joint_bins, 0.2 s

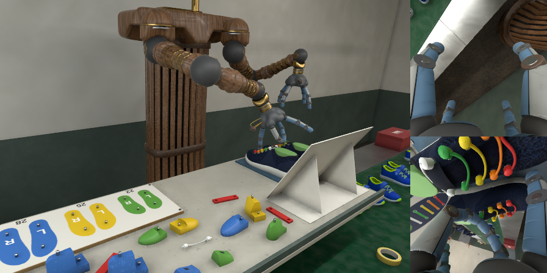R joints 13 86 -109 122 41 -66 4, 529 194 119, 40 39 -83, -52 84 15, 0, tips 0 -8 163, 131 0 169, 0 8 163, -131 0 168. L joints -56 -66 102 135 81 -115 97, 267 605 220, 0 0 -100, 0 -100 0, 195, tips 0 110 179, 110 0 179, 0 -110 179, -110 0 179. Torso joints 491. Base. Camera 1336 -947 557, -74 60 -31, 62 79 4

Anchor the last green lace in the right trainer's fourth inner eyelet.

128 128 128 128 128 128 128 0 128 128 128 128 128 128 128 128 128 128 128 128 128 128 128 128 128 128 128 255 128 128 128 128 128 128 128 128 128 128 128 128 128 128 128 128
